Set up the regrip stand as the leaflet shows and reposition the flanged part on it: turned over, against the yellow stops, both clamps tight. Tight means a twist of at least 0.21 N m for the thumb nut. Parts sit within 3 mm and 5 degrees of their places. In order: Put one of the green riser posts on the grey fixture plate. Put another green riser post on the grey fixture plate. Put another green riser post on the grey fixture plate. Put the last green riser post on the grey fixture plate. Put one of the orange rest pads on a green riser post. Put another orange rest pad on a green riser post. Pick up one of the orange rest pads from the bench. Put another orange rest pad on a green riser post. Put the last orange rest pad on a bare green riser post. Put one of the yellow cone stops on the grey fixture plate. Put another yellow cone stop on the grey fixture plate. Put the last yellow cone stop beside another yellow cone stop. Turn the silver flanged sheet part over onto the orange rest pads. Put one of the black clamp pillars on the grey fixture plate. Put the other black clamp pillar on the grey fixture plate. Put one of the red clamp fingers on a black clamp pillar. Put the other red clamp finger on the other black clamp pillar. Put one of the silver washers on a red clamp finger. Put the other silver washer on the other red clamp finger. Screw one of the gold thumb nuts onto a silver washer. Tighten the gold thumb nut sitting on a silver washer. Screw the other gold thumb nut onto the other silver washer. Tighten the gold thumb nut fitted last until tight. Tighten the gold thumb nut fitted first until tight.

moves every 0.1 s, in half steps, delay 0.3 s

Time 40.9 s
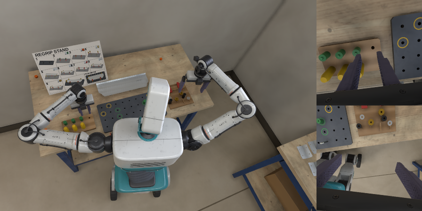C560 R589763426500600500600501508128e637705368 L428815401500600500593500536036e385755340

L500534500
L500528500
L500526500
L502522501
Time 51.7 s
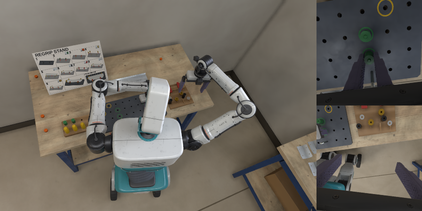C560 R589763426500600500600500508128e637705368 L530831427501600500593499536020e456754412

hold
L500514500499500502500
hold
L498512499499500502500
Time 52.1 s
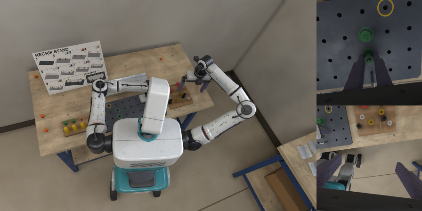C560 R589763425500600500600500508128e637705368 L530831427501600500593499536020e456754412

hold
L499500502500500500500
hold
hold
hold
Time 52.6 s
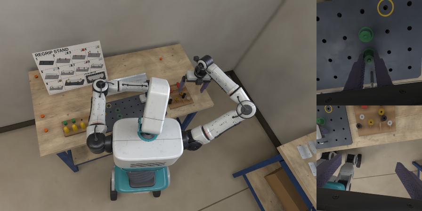C560 R589763425500600500600500508128e637705368 L530831427500600500593500536020e457754412

hold
L500500500500500500516
hold
hold
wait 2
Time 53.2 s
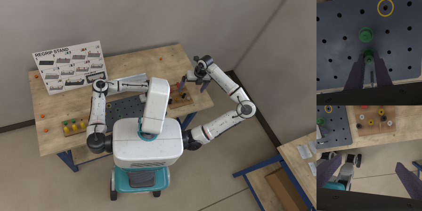C560 R589763426500600500600500508128e637705368 L530831427500600500593500536020e457754412

hold
L502482501
L500458500
L496440499
L488434498
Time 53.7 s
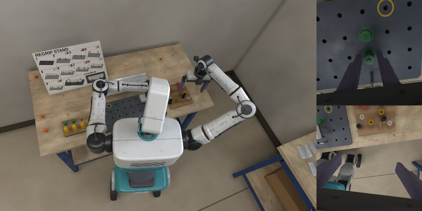C560 R589763426500600500600500508128e637705368 L529831427500600500593500536036e457754412

L467448491
L446468486
L428486482e429486485
L417498478
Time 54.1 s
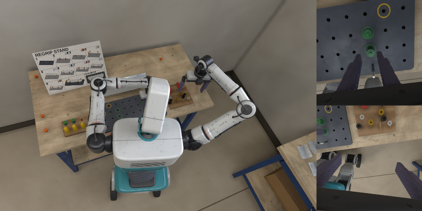C560 R589763426500600500600500508128e637705368 L528818427500600500593500536036e455749412

L413502475
L415502476
L417500476
L415500476
